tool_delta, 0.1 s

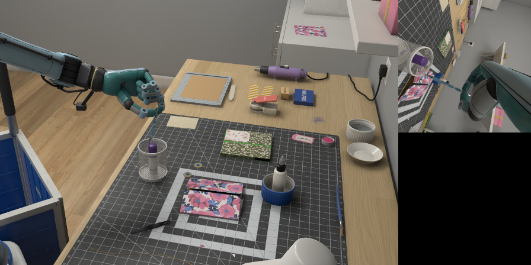R -89 585 1076, 71 36 -60, 65 -2 76, 0, tips 21 45 128, 23 65 130, 8 53 76, -12 50 68, -26 49 62. Camera 814, 1 51 86, 100 -3 0

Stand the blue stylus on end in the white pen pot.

R536500506499501502500t501503498i501496498m500499501r500500500l500500500
